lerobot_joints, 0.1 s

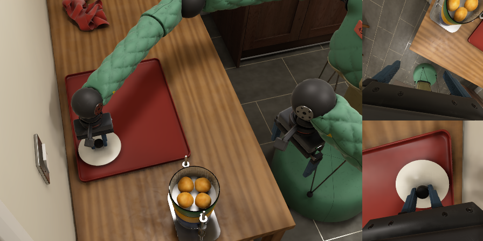R joints 89 24 -93 52 -89 85 -47, 1049 -227 32, 0 0 -100, 96 -26 0, 29. L joints 85 46 -60 112 97 -115 66, 694 217 287, 0 0 -100, 0 -100 0, 110. Torso joints 590. Camera 1200 533 1153, -31 -50 -81, -86 52 0
{"right_j1.pos": 88.6, "right_j2.pos": 24.1, "right_j3.pos": -93.2, "right_j4.pos": 52.1, "right_j5.pos": -89.1, "right_j6.pos": 85.4, "right_j7.pos": -46.6, "right_grip.pos": 26, "left_j1.pos": 85.2, "left_j2.pos": 46.4, "left_j3.pos": -60.3, "left_j4.pos": 112.2, "left_j5.pos": 96.6, "left_j6.pos": -115.4, "left_j7.pos": 66.2, "left_grip.pos": 100, "t1.pos": 589.6}

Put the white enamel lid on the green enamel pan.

{"right_j1.pos": 88.8, "right_j2.pos": 24.0, "right_j3.pos": -93.2, "right_j4.pos": 51.9, "right_j5.pos": -89.1, "right_j6.pos": 85.6, "right_j7.pos": -46.8, "right_grip.pos": 0, "left_j1.pos": 85.2, "left_j2.pos": 46.4, "left_j3.pos": -60.3, "left_j4.pos": 112.2, "left_j5.pos": 96.6, "left_j6.pos": -115.4, "left_j7.pos": 66.2, "left_grip.pos": 100, "t1.pos": 589.6}
